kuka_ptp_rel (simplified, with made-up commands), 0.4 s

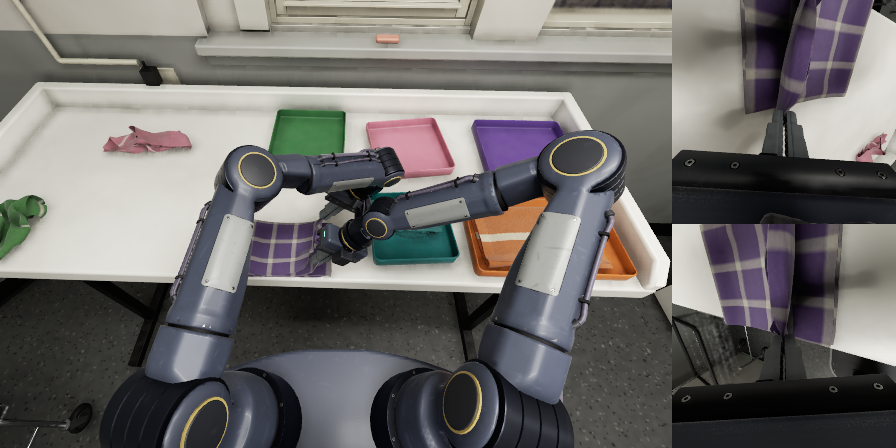R joints 16 61 38 113 -55 18 57, 400 44 62, 0 61 -79, 0 -79 -61, 3. L joints -13 84 36 59 -80 101 -118, 534 28 64, 0 61 -79, 0 79 61, 2. Torso joints 598. Base. Head 0 56. Camera 45 -1 749, 56 0 -83, 0 -100 0

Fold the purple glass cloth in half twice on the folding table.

R: PTP_REL {A1 -0.26, A2 2.64, A3 -3.52, A4 -0.78, A5 -1.73, A6 -3.00, A7 -0.87}
R: GRIP(0.0)
L: PTP_REL {A1 -0.38, A2 3.18, A3 -1.26, A4 -2.10, A5 -0.55, A6 -1.95, A7 0.41}
L: GRIP(1.4)
